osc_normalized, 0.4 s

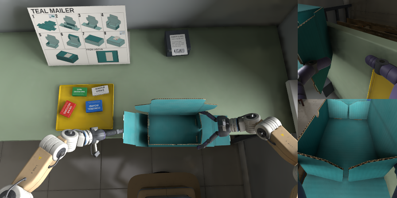R 445 -132 865, 2 90 -44, 100 -2 0, 126, tips 0 -86 140, 0 83 141. L 443 230 871, 22 -71 -67, 3 69 -72, 56, tips 0 38 140, 0 -35 140. Base. Camera 264 91 1930, 30 -1 -96, -4 -100 0

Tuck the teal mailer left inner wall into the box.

[0.000, 0.000, 0.000, 0.000, 0.000, 0.000, -1.00, 0.000, 0.000, 0.000, 0.000, 0.015, -0.007, 0.063, -0.274, 0.169, 0.000, -0.026, 0.021, 0.07, 0.000, 0.027, -0.010, 0.000, -0.050, -0.001, 0.000, 0.000, 0.000]
